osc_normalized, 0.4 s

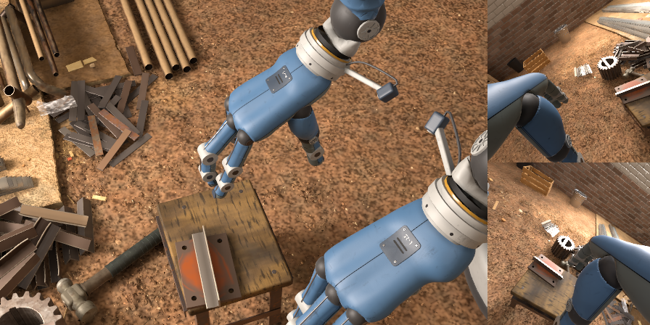R 654 -317 377, 2 0 -100, 99 -11 2, 154, tips 26 -17 196, 41 166 199, 11 168 200, -19 64 106. L 674 -2 431, 0 0 -100, -100 0 0, 154, tips 26 17 196, 37 -167 198, 7 -168 200, -22 -169 194. Camera 976 305 1259, -26 -57 -78, -91 42 -1

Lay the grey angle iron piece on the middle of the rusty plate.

[-0.027, -0.008, 0.002, 0.000, 0.000, 0.000, -0.99, 0.000, 0.000, 0.000, 0.000, 0.000, 0.000, 0.000, 0.000, 0.000, 0.000, 0.000, 0.000, 0.000, 0.000, 0.000, 0.000, 0.000, 0.000, -1.00, 0.000, 0.000, 0.000, 0.000, 0.000, 0.000, 0.000, 0.000, 0.000, 0.000, 0.000, 0.000]
